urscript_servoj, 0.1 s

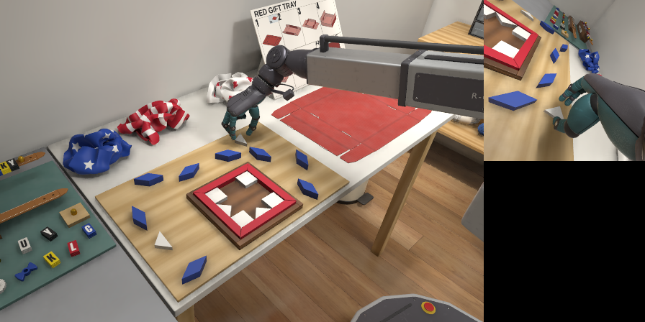R joints -19 77 215 38 -63 -76, 690 335 843, 0 2 -100, 15 99 2, 33, tips 15 23 122, 24 72 123, 6 72 123, -9 32 78, -18 32 70. Torso joints 701. Base. Camera -87 800 1492, 66 -40 -64, -49 -87 4
servoj([-0.3274, 1.3386, 0.215, 0.6694, -1.1021, -1.3335])
rq_move(164)
set_thumb([0.015, 0.023, 0.122])
set_index([0.024, 0.072, 0.123])
set_middle([0.006, 0.072, 0.123])
set_ring([-0.009, 0.032, 0.078])
set_little([-0.018, 0.032, 0.070])
set_torso([0.701])
set_base([0.000, 0.000, 0.0000])

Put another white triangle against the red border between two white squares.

servoj([-0.3257, 1.3297, 0.214, 0.6791, -1.0911, -1.3471])
rq_move(165)
set_thumb([0.015, 0.024, 0.122])
set_ring([-0.009, 0.031, 0.077])
set_little([-0.018, 0.032, 0.071])
set_base([0.000, 0.000, -0.0002])
